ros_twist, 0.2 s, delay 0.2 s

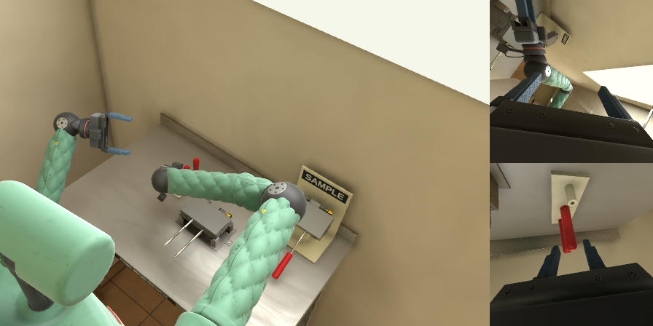R 785 339 112, 75 27 -61, -34 94 0, 44. L 642 460 320, 45 -89 0, 35 18 92, 110. Camera -50 -414 1348, 60 35 -72, 59 -80 10

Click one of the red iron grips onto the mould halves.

right_twist: {linear: {x: 0.049, y: 0.017, z: -0.041}, angular: {x: 0.00, y: 0.00, z: 0.00}}
right_gripper: {position: 0.044}
left_twist: {linear: {x: 0.000, y: 0.000, z: 0.000}, angular: {x: 0.00, y: 0.00, z: 0.00}}
left_gripper: {position: 0.110}
